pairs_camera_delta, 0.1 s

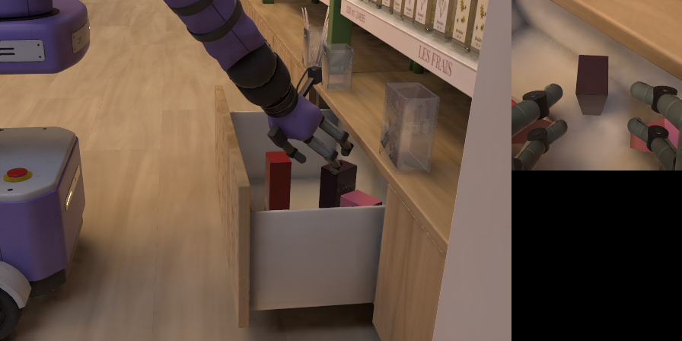R 115 -29 1045, 49 51 71, 71 25 -66, 58, tips 18 -37 146, 18 37 146, -18 37 146, -18 -36 146. Camera 675, 1 -92 -40

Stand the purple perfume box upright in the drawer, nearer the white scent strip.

position x=+1 y=+2 z=+2 rotation rx=+0.0 ry=+0.0 rz=+0.1 grip=+1 thumb thumb_x=+0 thumb_y=+0 thumb_z=+0 index index_x=+0 index_y=+0 index_z=+0 middle middle_x=+0 middle_y=+0 middle_z=+0
